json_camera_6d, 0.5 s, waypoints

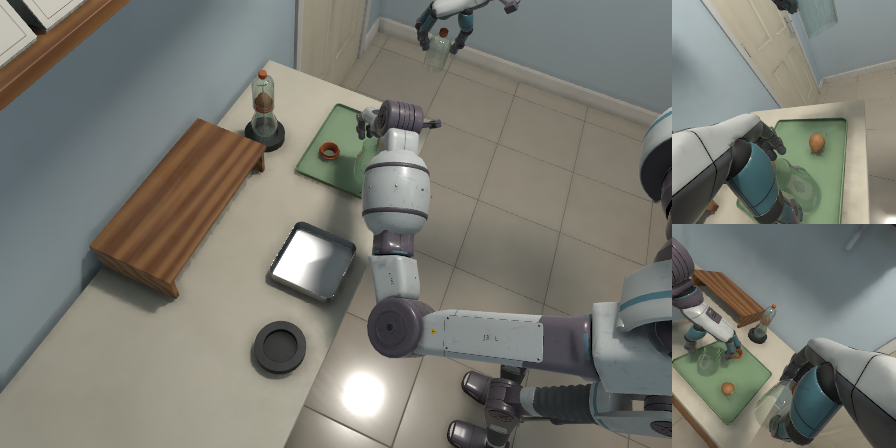R 269 -463 1302, -9 53 84, -98 -20 2, 52, tips 21 21 153, 30 93 154, 6 94 155. L 102 -207 1347, -9 53 84, 32 81 -48, 80, tips 21 -8 153, 30 -109 155, 6 -108 154. Base. Camera 1130, 9 -53 -84
{"right": {"position": [0.269, -0.463, 1.302], "rotation": [-0.180, 0.823, -0.539, -0.979, -0.201, 0.021], "gripper": 0.052, "thumb": [0.021, 0.021, 0.153], "index": [0.030, 0.093, 0.154], "middle": [0.006, 0.094, 0.155]}, "left": {"position": [0.102, -0.207, 1.347], "rotation": [0.942, -0.230, 0.245, 0.324, 0.815, -0.481], "gripper": 0.080, "thumb": [0.021, -0.008, 0.153], "index": [0.030, -0.109, 0.155], "middle": [0.006, -0.108, 0.154]}, "base": [0.000, 0.000, 0.000]}

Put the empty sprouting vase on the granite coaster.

{"right": {"position": [0.269, -0.463, 1.301], "rotation": [-0.180, 0.823, -0.539, -0.979, -0.201, 0.021], "gripper": 0.037, "thumb": [0.024, 0.051, 0.146], "index": [0.029, 0.074, 0.151], "middle": [0.006, 0.082, 0.152]}, "left": {"position": [0.099, -0.205, 1.349], "rotation": [0.942, -0.230, 0.246, 0.324, 0.815, -0.480], "gripper": 0.080, "thumb": [0.022, -0.008, 0.153], "index": [0.030, -0.108, 0.154], "middle": [0.006, -0.108, 0.154]}, "base": [0.000, 0.000, 0.000]}
